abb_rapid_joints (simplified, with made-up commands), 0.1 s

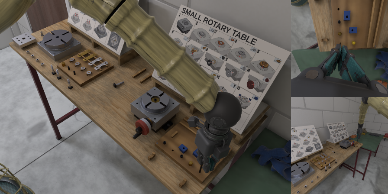R joints 125 22 -50 82 -141 53 -138, 611 -814 955, 0 0 -100, 91 -42 0, 4. Torso joints 655. Base. Camera 181 -946 1650, 53 45 -71, 65 -76 0
MoveAbsJ [125.0,21.6,-50.5,82.3,-141.3,52.7,-138.2], v10, fine, tool0;
g_MoveTo 4.0;
Set_torso [655.1];
Set_base [0.0,0.0,0.0];

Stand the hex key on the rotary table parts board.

MoveAbsJ [124.8,21.6,-50.4,82.2,-141.3,52.7,-138.2], v10, fine, tool0;
g_MoveTo 0.0;
